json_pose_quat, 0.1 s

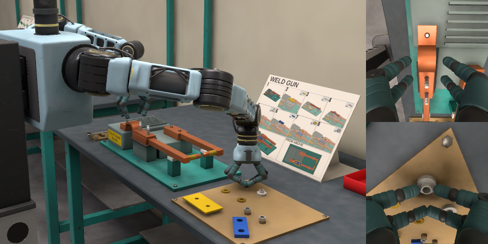R 521 -301 -1, -12 -13 -98, 75 -66 0, 17, tips 19 -17 109, 19 16 109, -19 6 108, -19 -6 108. L 443 188 143, 0 0 -100, 99 -10 0, 49, tips 19 33 131, 19 -32 131, -19 -32 131, -19 33 131. Base. Camera -524 -1290 611, 60 75 -27, 78 -63 1
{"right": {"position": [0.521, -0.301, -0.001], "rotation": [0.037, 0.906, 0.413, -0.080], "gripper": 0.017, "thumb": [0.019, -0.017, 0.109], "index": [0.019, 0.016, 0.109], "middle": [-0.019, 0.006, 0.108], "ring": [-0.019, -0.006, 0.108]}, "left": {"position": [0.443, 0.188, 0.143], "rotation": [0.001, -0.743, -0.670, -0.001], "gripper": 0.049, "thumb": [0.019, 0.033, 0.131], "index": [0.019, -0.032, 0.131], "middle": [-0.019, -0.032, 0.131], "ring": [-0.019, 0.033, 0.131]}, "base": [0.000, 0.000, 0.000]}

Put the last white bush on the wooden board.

{"right": {"gripper": 0.002, "thumb": [0.019, -0.014, 0.108], "index": [0.019, 0.012, 0.106], "middle": [-0.019, 0.003, 0.106], "ring": [-0.019, -0.002, 0.106]}, "left": {"position": [0.443, 0.187, 0.138], "index": [0.019, -0.033, 0.131], "middle": [-0.019, -0.033, 0.131]}}
